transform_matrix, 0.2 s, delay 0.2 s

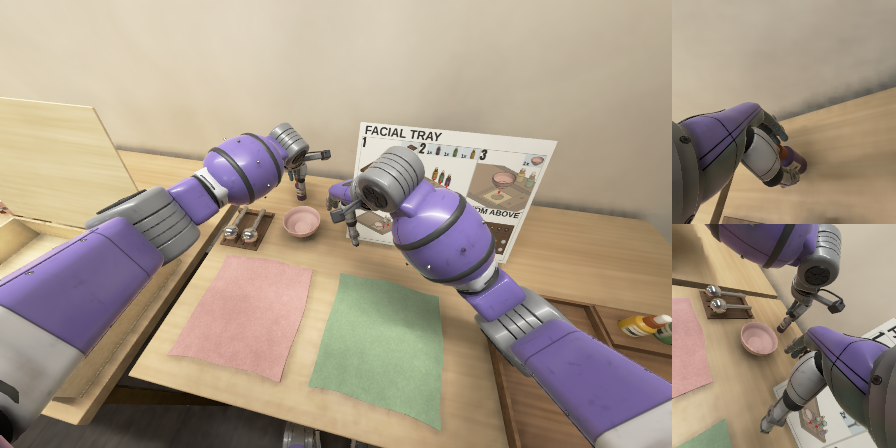R 488 5 126, 0 0 -100, 87 49 0, 96, tips 15 -12 123, 21 106 124, 4 106 125, -13 107 121. L 693 139 61, 0 0 -100, -97 -25 0, 48, tips 15 -15 125, 21 -78 125, 4 -78 125, -12 -79 122. Base. Head 3 51. Camera 158 4 520, 63 3 -77, 5 -100 0
right matrix: -0.489 0.872 0.001 0.488 0.872 0.489 -0.002 0.005 -0.002 0.000 -1.000 0.126; gripper: 0.096; thumb: 0.015 -0.012 0.123; index: 0.021 0.106 0.124; middle: 0.004 0.106 0.125; ring: -0.013 0.107 0.121
left matrix: 0.248 -0.969 -0.001 0.693 -0.969 -0.248 0.000 0.139 0.000 0.001 -1.000 0.061; gripper: 0.048; thumb: 0.015 -0.015 0.125; index: 0.021 -0.078 0.125; middle: 0.004 -0.078 0.125; ring: -0.012 -0.079 0.122
base: 0.000 0.000 0.000
head: 0.049 0.883

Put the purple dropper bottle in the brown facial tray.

right index: 0.021 0.106 0.125; middle: 0.004 0.107 0.125
left matrix: 0.248 -0.969 -0.001 0.693 -0.969 -0.248 0.000 0.139 0.000 0.001 -1.000 0.051; gripper: 0.021; thumb: 0.015 -0.028 0.125; index: 0.021 -0.066 0.125; middle: 0.004 -0.066 0.125; ring: -0.012 -0.064 0.122
